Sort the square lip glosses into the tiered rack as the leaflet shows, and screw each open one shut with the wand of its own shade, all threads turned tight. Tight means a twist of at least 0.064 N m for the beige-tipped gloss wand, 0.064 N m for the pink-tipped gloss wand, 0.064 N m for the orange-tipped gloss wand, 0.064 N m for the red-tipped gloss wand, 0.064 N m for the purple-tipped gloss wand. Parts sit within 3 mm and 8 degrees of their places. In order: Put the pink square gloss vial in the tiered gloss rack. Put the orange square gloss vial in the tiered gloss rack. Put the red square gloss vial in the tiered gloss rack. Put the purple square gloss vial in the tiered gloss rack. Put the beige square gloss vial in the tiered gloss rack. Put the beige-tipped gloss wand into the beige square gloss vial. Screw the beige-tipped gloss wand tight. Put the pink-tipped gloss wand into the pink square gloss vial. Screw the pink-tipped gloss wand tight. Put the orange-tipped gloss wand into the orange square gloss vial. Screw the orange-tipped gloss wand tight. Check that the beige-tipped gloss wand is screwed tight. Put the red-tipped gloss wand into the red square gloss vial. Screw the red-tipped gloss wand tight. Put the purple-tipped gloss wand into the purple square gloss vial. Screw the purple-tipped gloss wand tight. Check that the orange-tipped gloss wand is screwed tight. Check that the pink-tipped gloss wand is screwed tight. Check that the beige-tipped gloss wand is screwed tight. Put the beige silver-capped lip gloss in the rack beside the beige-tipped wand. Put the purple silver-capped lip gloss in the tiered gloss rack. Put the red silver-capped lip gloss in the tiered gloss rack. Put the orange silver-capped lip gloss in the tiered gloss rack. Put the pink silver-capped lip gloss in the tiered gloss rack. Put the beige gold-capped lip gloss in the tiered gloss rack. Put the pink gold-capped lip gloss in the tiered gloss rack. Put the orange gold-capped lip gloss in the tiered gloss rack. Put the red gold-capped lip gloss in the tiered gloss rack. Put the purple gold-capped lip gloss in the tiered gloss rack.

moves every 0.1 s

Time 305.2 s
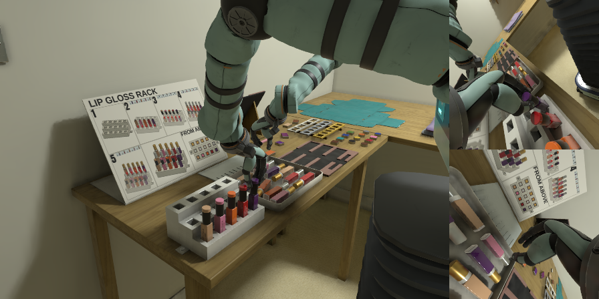C521 R530593493522594526424500564021t513522605i518556606m504557605e593517506 L517590425500600499425500433009t512473604i518449605m504454604e511495361

L500499498500544500500
L500499498499543500500
L500499498499543500500
L500499499500540500500t501492498i500508498
L500498499500525500500t500497499i500503499m500501500e510517515
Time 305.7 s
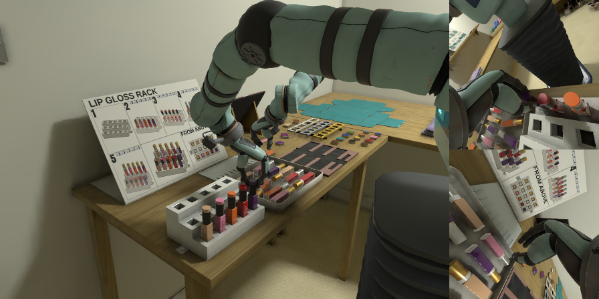C521 R530593493522594526424500565021t513522605i518556606m504557605e593517506 L517590424500600500400500509009t512473604i518448606m504454604e517505374

Lt500501500i500499500m500499500
Lt500501500
L501500498t500502500i500498500m500498500
Lt500503500i500498500m500497500
Lt500504500i500496500m500495500
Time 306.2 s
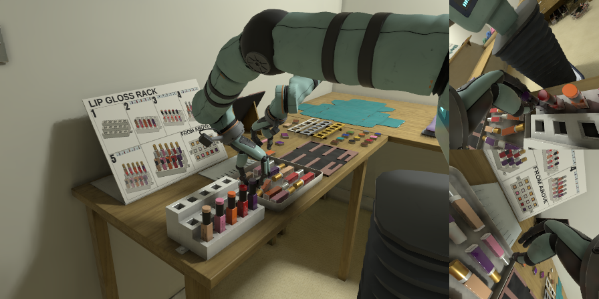C521 R530593493522594526424500564021t513522605i518556606m504557605e593517505 L516590424500600499401500517015t512476604i518446606m504451604e518507375

Lt500502500m500495500
hold
Lm500496501
L501498498500497500500m500496501
L501499498500480500500t501501500
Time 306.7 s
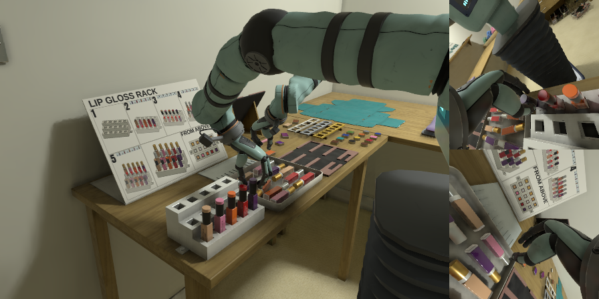C521 R530593493522594526424500564021t513522605i518556606m504557605e593517506 L517590424500600499401500515022t512478604i518443606m504445604e518507375

L502499499500462501500
L502498499500454500500t500501501
L501497498501453500500m499499501
L501497499501453500500e491480474
L502498499501452500500
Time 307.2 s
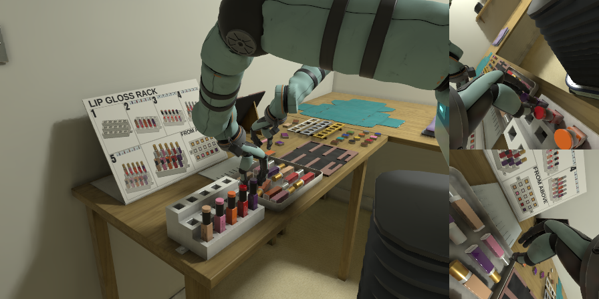C521 R530593493522594526424500565021t513522605i518556606m504557605e593517506 L517590425500600499422499438024t512479605i518443606m503442605e510498360

L502498500501452500500
L501497500501452500500
L501498499500453500500
L501498499500453500500
L501499499500452501500
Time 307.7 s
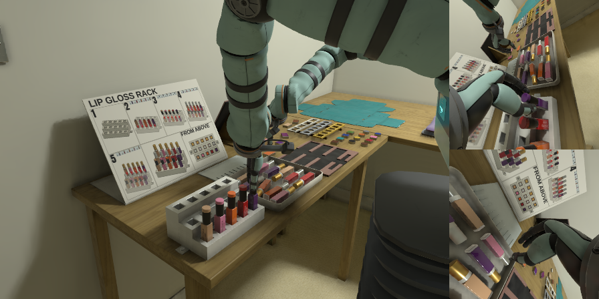C521 R530593493522594526424500565021t513522605i518556606m504557605e593517506 L517590425501600499502499400024t512479605i518443606m503442606e512488357

L500499499500452501500e511494520
L500499500500453501500
L501499500500453501500
L501500499500453501500e509511522
Re500504501 L500498499499455501500e508512520
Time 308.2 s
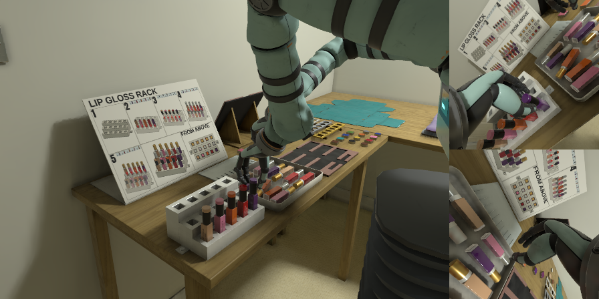C521 R531593493522594526424500565021t513522605i518556606m504557605e593516505 L516590426501600500580499440024t512479605i518443606m503442606e518488368

L501499498499466501500
L501500498499479501500
R500497499 L501497499500490501500
hold
hold
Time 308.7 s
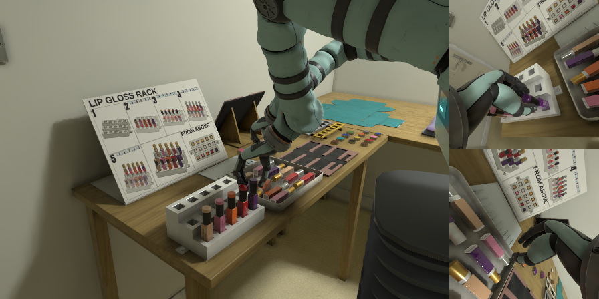C521 R530593493522594526424500564021t513522605i518556606m504557605e594517506 L516590425501600500596499473024t512479605i518443606m503442606e521489374

L500499499
hold
hold
L500499499t500496500i500505500m500504500
Lt500494500i500507500m500506500
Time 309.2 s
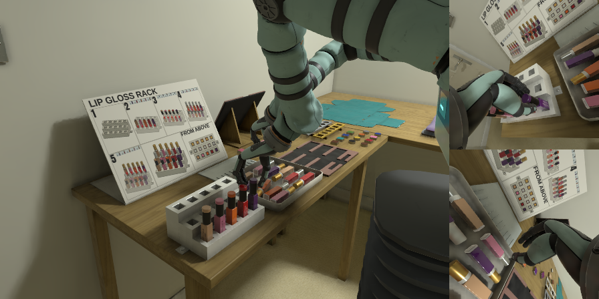C521 R530593493522594526424500564021t513522605i518556606m504557605e594517506 L516590426500600500596499473022t512478605i518444606m503443606e521489374

L501499499t500494500i500507500m500506500
Lt500494500i500507500m500506500
L501499499500503500500t500499499i500502499m500506499
L501499499500518500500m500506499
L501499498500535500500t501497499i500503499m500502500
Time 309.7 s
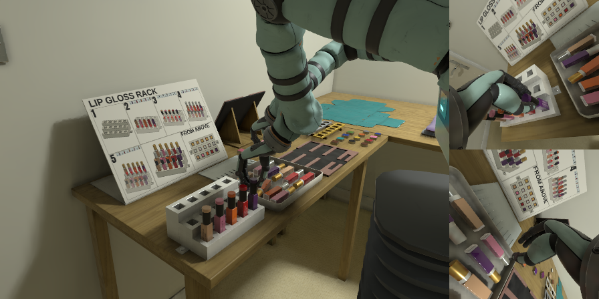C521 R530593493522594526424500564021t513522605i518556606m504557605e594517506 L516590426500600499592499461013t512476605i518449606m503452605e520490372

L501499498500542500500t501490498i499508498m501500499
L501499498500544499500t500485496i499511497m501501499e482503469
L501499498501544499500t500482495i499513496m501504498e487500473
Re499499499 L501499498501544499500
L500498498500544499500t501484495
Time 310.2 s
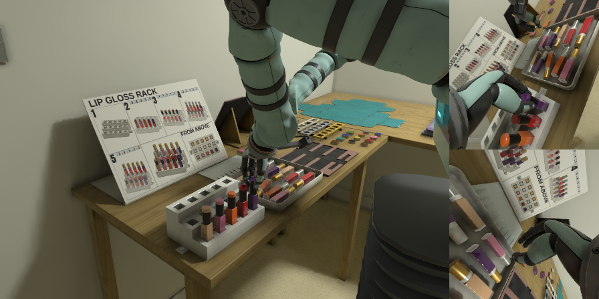C521 R530593493522594526424500565021t513522605i518556606m504557605e594518506 L517590426500600499534499406010t512474605i518450606m504452605e511490357

L501499498500544499500
L501501497500544499500
L499499497500544499500
L500499498500544499500
L500499498500544499500
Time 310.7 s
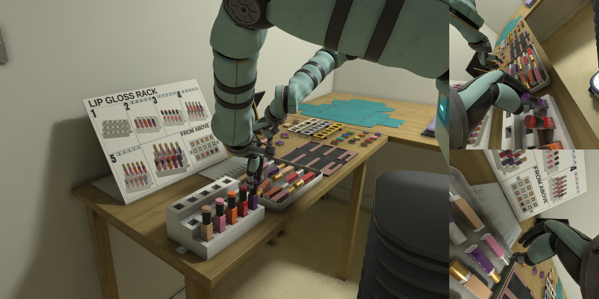C521 R530593493522594526424500564021t513522605i518556606m504557605e593517506 L517590425500600499452499412010t512473605i518450606m504452605e511491358

L500499498500544500500
L500499498500543500500
L500499498500543500500
L500499498499544500500
L500499499499544500500e511528526
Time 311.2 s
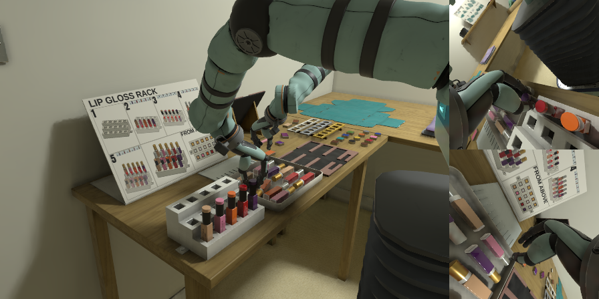C521 R530593493522594526424500565021t513522605i518556606m504557605e594517506 L517590424500600499402499478010t512473605i518450606m504452605e515501369

L500499500500540500500t501488497i499509497m500504499e510529521
L500499499500524500500t500496499i500503499m500501499
L501498498499508500500t500501500i500499500m500499500
Lt500501500i500499500m500498500
Lt500502500i500498500m500498500
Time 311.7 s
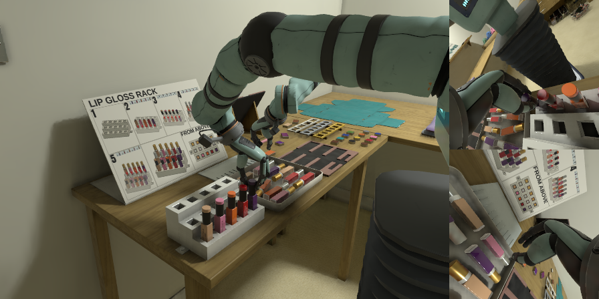C521 R530593493522594526424500565021t513522605i518556606m504557605e593517506 L516590424500600499401500517013t512475605i519449606m503450606e518508375

L501499499t500502500i500498500m500497500
Lt500505499i500493499m500494499
Li499493499m500493500
Lt501502500i499496499
hold
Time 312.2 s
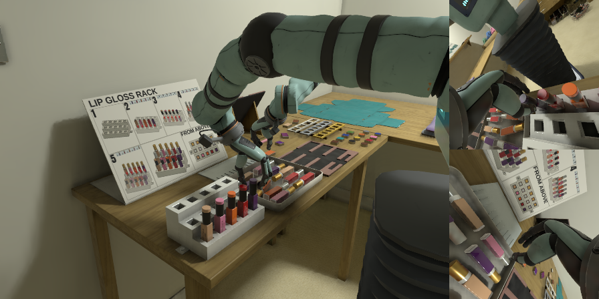C521 R530593493522594526424500565021t513522605i518556606m504557605e594517506 L516591424500600499401500517025t512480604i518442605m503443605e518508375

L501498498501497500500
L501499498501480500500
L501499498500462501500
L501498498500455501500
L502497499501453500500
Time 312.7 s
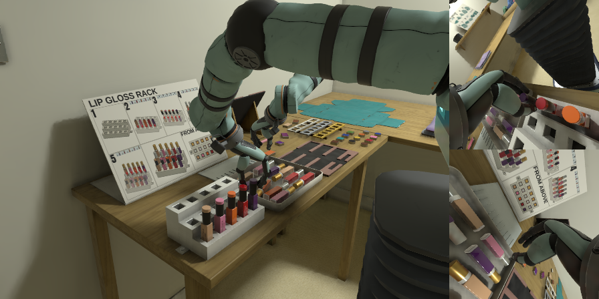C521 R530593493522594526424500564021t513522605i518556606m504557605e593517506 L517591424499600498405499469024t513479605i518442605m503442605e512503365

L502498499501452500500
L502498500501452500500
L502498500501452500500
L502498499501453500500
L501498500501453500500
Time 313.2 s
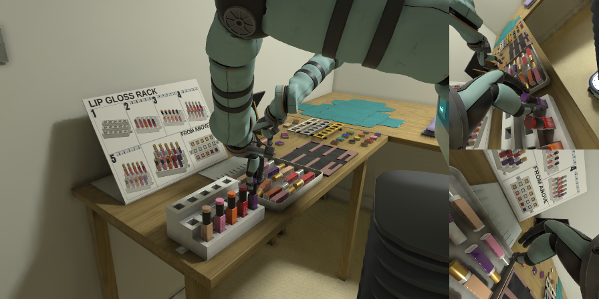C521 R530593493522594526424500565021t513522605i518556606m504557605e594517506 L517591425500600499466499406024t513479605i518442605m503442605e510492355

L500498500500452500500
L500498500500452501500
L500498500500453501500
L500499499500453501500
L500499499500453501500e508507520
